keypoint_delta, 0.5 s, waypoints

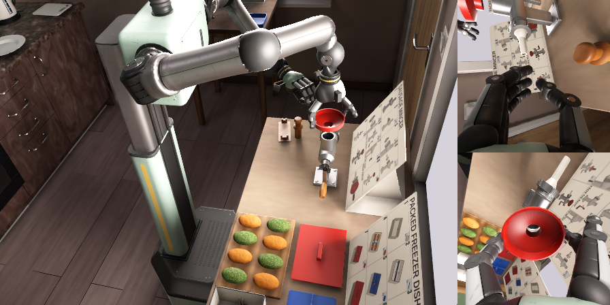R 227 865 1072, 2 100 0, 93 -2 36, 93, tips 0 -57 145, 23 89 140, 0 53 147, -23 84 143. L 210 991 1349, 52 35 -78, -20 94 29, 5, tips 0 13 145, 23 -11 147, 0 -11 147, -23 -11 146. Base. Camera 1154, -8 67 74, 99 11 0

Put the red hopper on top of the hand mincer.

R509509492511498499481502494t500511501i500500500m500481500r500500500 L500500500499504502501496499t500500500i500500500m500500500r500499501 B500500500
